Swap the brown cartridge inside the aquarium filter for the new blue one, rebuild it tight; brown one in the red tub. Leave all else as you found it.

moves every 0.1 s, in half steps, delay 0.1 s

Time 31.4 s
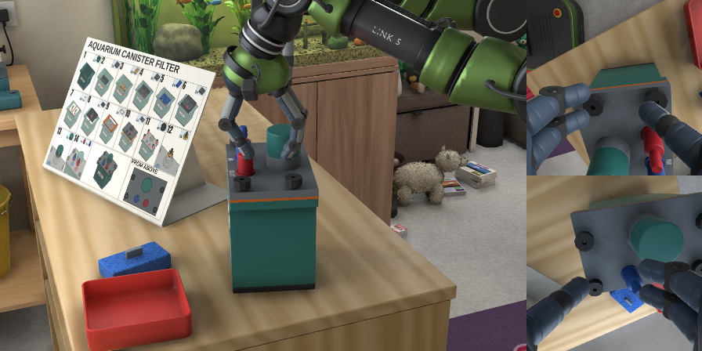C524 R503592548495599487505487401039t500471645i512528646m488528646e590562552 L500602503513599503402512518039t500529646i512473647m488473647e588567465

B498454539
B497457536
B496461532
B496467527
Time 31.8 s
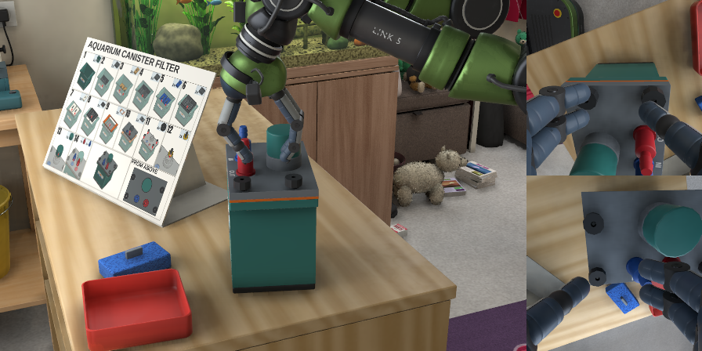C524 R499593552497599486515487402039t500471645i512528646m488528646e590563562 L500603507513599504401513507039t500529646i512473647m488473647e598568475

B496473523
R507500488 B497478519
B499483514
B500488510
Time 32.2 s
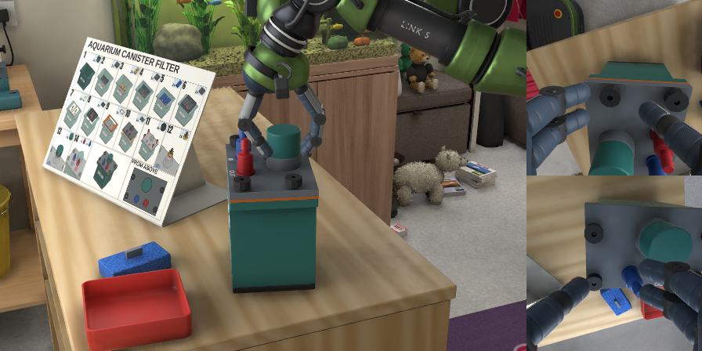C524 R502592550497599487521488403039t500471645i512528646m488528646e589563568 L506602506512599505401512502039t500529646i512473647m488473647e602568482

B500493505
hold
hold
hold
